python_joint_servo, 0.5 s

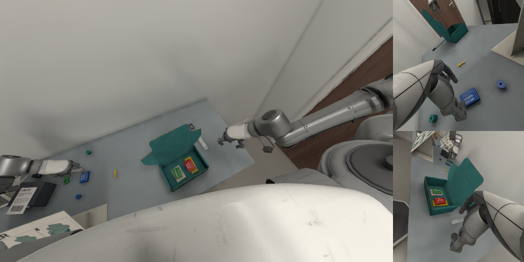R joints 68 85 -127 137 -15 -18 71, 356 -234 222, 0 0 -100, 46 89 0, 36, tips 13 15 126, 16 87 128, 7 47 80, -11 44 71. L joints 49 71 -122 56 5 59 27, 448 566 71, 0 -2 -100, -5 100 -2, 35, tips 14 -15 125, 16 -87 128, 7 -47 80, -11 -44 71. Torso joints 934. Base. Head -13 58. Camera 122 -15 798, 52 -12 -85, -23 -97 0
right.servo_j([1.187, 1.478, -2.218, 2.397, -0.268, -0.309, 1.245])
right.gripper.move(0.036)
right.move_thumb(0.013, 0.015, 0.126)
right.move_index(0.016, 0.087, 0.128)
right.move_middle(0.007, 0.047, 0.080)
right.move_ring(-0.011, 0.044, 0.071)
left.servo_j([0.852, 1.245, -2.128, 0.982, 0.091, 1.038, 0.477])
left.gripper.move(0.035)
left.move_thumb(0.014, -0.015, 0.125)
left.move_index(0.016, -0.087, 0.128)
left.move_middle(0.007, -0.047, 0.080)
left.move_ring(-0.011, -0.044, 0.071)
torso.move(0.934)
base.move(0.000, 0.000, 0.000)
head.move(-0.234, 1.008)

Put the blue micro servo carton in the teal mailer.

right.servo_j([1.185, 1.479, -2.217, 2.397, -0.269, -0.309, 1.245])
right.move_thumb(0.014, 0.015, 0.126)
right.move_index(0.017, 0.086, 0.127)
right.move_middle(0.007, 0.047, 0.081)
left.servo_j([0.735, 1.101, -2.101, 0.776, 0.174, 1.081, 0.451])
left.move_thumb(0.014, -0.015, 0.126)
left.move_ring(-0.011, -0.043, 0.071)
